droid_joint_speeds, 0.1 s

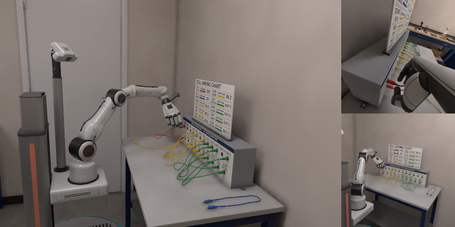R joints -28 35 60 -79 115 94, 719 159 128, 33 -5 -94, -12 -99 1, 7, tips 24 47 155, 25 88 157, 9 61 103, -14 57 90, -31 56 81. Torso joints 283. Base. Camera 16 -1390 573, 37 91 -20, 93 -37 4

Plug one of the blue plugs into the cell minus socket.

[0.00, 0.00, 0.00, 0.00, 0.00, 0.00, 0.95, 0.000, 0.000, 0.000, 0.000, 0.000, 0.000, 0.000, 0.000, 0.000, 0.002, -0.003, 0.013, -0.009, -0.002, 0.018, 0.000, 0.000, 0.000, 0.00]
